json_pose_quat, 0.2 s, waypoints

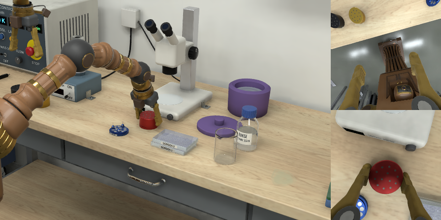R 670 -309 34, 38 6 -92, 0 -100 -6, 66. L 430 20 277, 0 0 -100, 0 -100 0, 100. Camera -808 -1268 834, 78 47 -40, 53 -85 3
{"right": {"position": [0.670, -0.309, 0.034], "rotation": [0.030, -0.981, 0.006, -0.194], "gripper": 0.066}, "left": {"position": [0.430, 0.020, 0.277], "rotation": [0.002, -1.000, 0.000, 0.001], "gripper": 0.100}}

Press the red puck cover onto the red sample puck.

{"right": {"position": [0.671, -0.307, 0.029], "rotation": [0.004, -0.984, 0.001, -0.176], "gripper": 0.056}, "left": {"rotation": [0.001, -1.000, 0.000, 0.000]}}
